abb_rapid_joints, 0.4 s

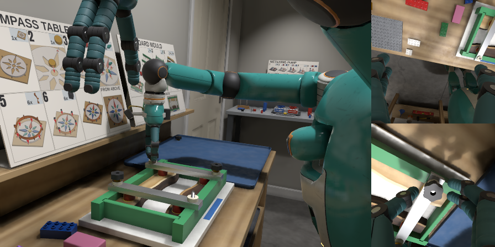R joints 95 42 -62 78 86 -98 124, 550 -104 962, -1 0 -100, 38 -93 0, 44, tips 0 -31 145, 12 30 146, -12 29 146. L joints 117 79 -68 83 -71 115 -54, 470 337 1199, 0 0 -100, 0 -100 0, 126, tips 0 75 145, 12 -74 147, -12 -74 147. Torso joints 457. Base. Camera 298 702 1218, 19 -96 -19, -98 -20 5
T_ROB_R: MoveAbsJ [94.8,41.8,-62.4,78.2,86.2,-97.9,123.6], vmax, fine, tool0;
T_ROB_R: g_MoveTo 43.7;
T_ROB_R: Set_thumb [0.0,-31.0,145.3];
T_ROB_R: Set_index [11.5,30.2,146.3];
T_ROB_R: Set_middle [-11.5,29.4,146.4];
T_ROB_L: MoveAbsJ [117.0,79.5,-68.0,83.4,-70.8,115.1,-54.3], vmax, fine, tool0;
T_ROB_L: g_MoveTo 126.1;
T_ROB_L: Set_thumb [0.0,75.1,145.5];
T_ROB_L: Set_index [11.5,-74.1,146.5];
T_ROB_L: Set_middle [-11.5,-74.1,146.5];
Set_torso [457.3];
Set_base [0.0,0.0,0.0];

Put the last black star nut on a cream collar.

T_ROB_R: MoveAbsJ [95.7,45.1,-60.6,82.1,87.0,-99.3,120.6], vmax, fine, tool0;
T_ROB_R: g_MoveTo 44.3;
T_ROB_R: Set_thumb [0.0,-30.8,145.3];
T_ROB_R: Set_index [11.5,30.3,146.3];
T_ROB_R: Set_middle [-11.5,29.7,146.4];
Set_base [-0.1,-0.2,0.0];
